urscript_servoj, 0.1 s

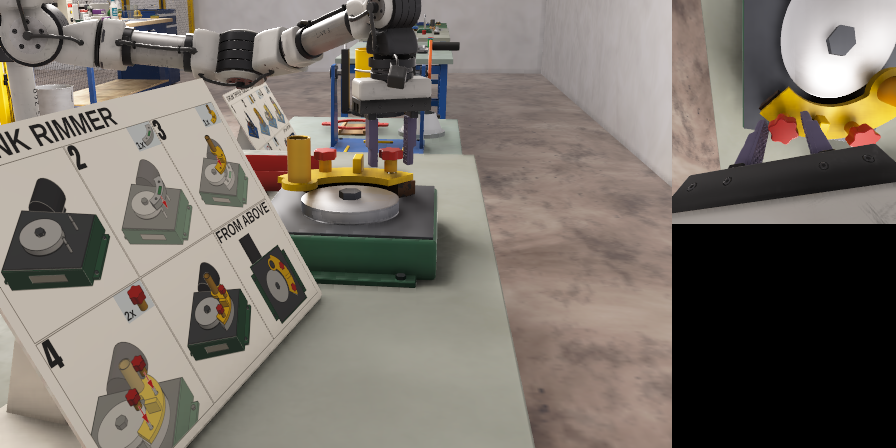R joints -18 80 66 65 -70 -107 -154, 870 -133 116, 0 0 -100, -93 -36 0, 46. Torso joints 663. Base. Camera 930 -1251 369, -12 94 -31, 99 13 -1
servoj([-0.3056, 1.3953, 1.1450, 1.1355, -1.2163, -1.8680, -2.6810])
rq_move(149)
set_torso([0.663])
set_base([0.000, 0.000, 0.0000])

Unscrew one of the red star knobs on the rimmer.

servoj([-0.3090, 1.3941, 1.1460, 1.1441, -1.2127, -1.8663, -2.6854])
set_base([0.000, 0.000, 0.0004])
